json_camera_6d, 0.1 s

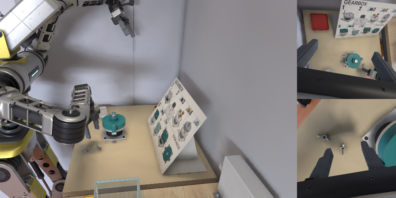R -257 148 984, 6 85 52, 37 -51 78, 58. L -97 -334 1102, 48 87 9, -18 20 -96, 110. Base. Camera 655, 3 -90 -43
{"right": {"position": [-0.257, 0.148, 0.984], "rotation": [-0.927, -0.145, 0.347, 0.371, -0.506, 0.779], "gripper": 0.058}, "left": {"position": [-0.097, -0.334, 1.102], "rotation": [0.861, -0.442, -0.252, -0.180, 0.199, -0.963], "gripper": 0.110}, "base": [0.000, 0.000, 0.000]}

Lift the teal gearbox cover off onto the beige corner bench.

{"right": {"position": [-0.242, 0.130, 0.995], "rotation": [-0.758, -0.303, 0.578, 0.644, -0.491, 0.587], "gripper": 0.058}, "left": {"position": [-0.097, -0.334, 1.102], "rotation": [0.861, -0.442, -0.252, -0.181, 0.199, -0.963], "gripper": 0.110}, "base": [0.000, 0.000, 0.000]}
